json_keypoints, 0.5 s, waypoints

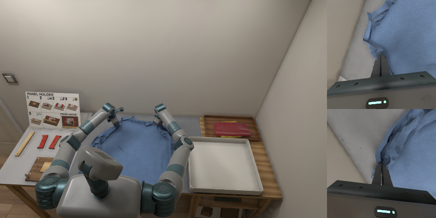R 832 -182 54, 28 2 -96, -81 54 -22, 4. L 806 170 56, 27 -2 -96, -78 -60 -21, 2. Base. Camera -292 -248 1349, 71 3 -70, 5 -100 2
{"right": {"points": [798.7, -183.5, 169.2, 841.7, -188.0, 56.6, 822.1, -175.1, 51.2]}, "left": {"points": [773.4, 171.9, 171.8, 797.1, 163.4, 53.9, 814.1, 176.5, 58.4]}, "base": [0.0, 0.0, 0.000]}

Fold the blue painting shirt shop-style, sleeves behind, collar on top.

{"right": {"points": [796.6, -179.4, 153.6, 838.1, -185.0, 40.7, 822.3, -173.8, 36.1]}, "left": {"points": [770.8, 168.2, 152.6, 795.1, 161.5, 34.8, 811.1, 174.4, 39.3]}, "base": [-0.1, 0.0, 0.000]}
